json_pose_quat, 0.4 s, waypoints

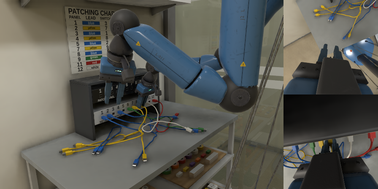R 647 -47 106, 42 0 -91, 0 -100 -1, 14. L 383 342 265, 39 -7 -92, -57 -81 -17, 24. Base. Camera -139 761 437, 67 -70 -24, -73 -69 -4
{"right": {"position": [0.647, -0.047, 0.106], "rotation": [0.003, -0.976, 0.001, -0.217], "gripper": 0.014}, "left": {"position": [0.383, 0.342, 0.265], "rotation": [0.026, -0.929, 0.310, -0.199], "gripper": 0.024}, "base": [0.000, 0.000, 0.000]}

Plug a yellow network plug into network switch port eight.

{"right": {"position": [0.655, -0.047, 0.105], "rotation": [0.003, -0.975, 0.002, -0.224], "gripper": 0.000}, "left": {"position": [0.385, 0.341, 0.264], "rotation": [0.026, -0.930, 0.310, -0.198]}}
